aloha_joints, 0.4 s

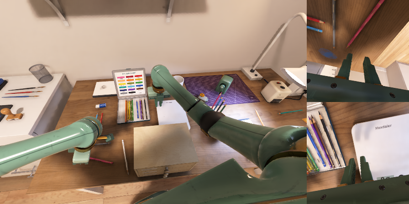R joints 42 15 -25 78 75 -133 84, 531 -221 82, 0 0 -100, -24 -97 0, 12. L joints 68 30 -94 110 102 -135 30, 390 179 96, 9 41 -91, -98 22 0, 26. Torso joints 344. Base. Head -22 50. Camera 135 -29 625, 59 -24 -77, -38 -93 0
[1.194, 0.521, -1.636, 1.927, 1.785, -2.349, 0.524, 0.24, 0.733, 0.255, -0.428, 1.356, 1.313, -2.323, 1.461, 0.11, 0.344, 0.000, 0.000, 0.000, -0.387, 0.873]

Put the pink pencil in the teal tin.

[1.086, 0.372, -1.696, 1.929, 1.590, -2.398, 0.363, 0.24, 0.733, 0.255, -0.428, 1.357, 1.313, -2.324, 1.462, 0.11, 0.343, 0.000, 0.000, 0.000, -0.387, 0.873]
